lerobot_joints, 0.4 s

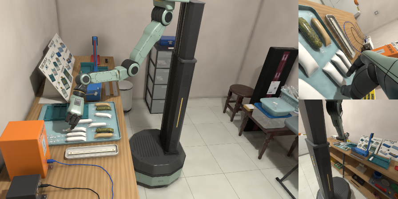R joints -32 32 63 26 -62 -74, 646 439 52, 38 2 -92, -6 100 0, 16, tips 20 31 149, 20 81 150, 8 52 89, -13 49 79. Torso joints 682. Base. Camera 475 1508 836, -21 -84 -50, -98 18 9
{"j1.pos": -31.8, "j2.pos": 32.5, "j3.pos": 63.4, "j4.pos": 25.8, "j5.pos": -61.7, "j6.pos": -74.4, "grip.pos": 14, "thumb_x.pos": 19.7, "thumb_y.pos": 31.0, "thumb_z.pos": 148.9, "index_x.pos": 20.1, "index_y.pos": 80.9, "index_z.pos": 150.4, "middle_x.pos": 8.0, "middle_y.pos": 52.2, "middle_z.pos": 89.1, "ring_x.pos": -13.5, "ring_y.pos": 48.5, "ring_z.pos": 79.4, "t1.pos": 682.2, "forward.pos": 0.0, "left.pos": 0.0, "turn_left.pos": 0.0}

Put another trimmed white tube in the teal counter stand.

{"j1.pos": -31.9, "j2.pos": 33.4, "j3.pos": 58.0, "j4.pos": 26.5, "j5.pos": -57.6, "j6.pos": -76.0, "grip.pos": 15, "thumb_x.pos": 19.8, "thumb_y.pos": 31.0, "thumb_z.pos": 148.9, "index_x.pos": 20.0, "index_y.pos": 81.1, "index_z.pos": 150.4, "middle_x.pos": 8.0, "middle_y.pos": 52.2, "middle_z.pos": 89.2, "ring_x.pos": -13.5, "ring_y.pos": 48.5, "ring_z.pos": 79.5, "t1.pos": 682.2, "forward.pos": 0.0, "left.pos": 0.0, "turn_left.pos": 0.0}
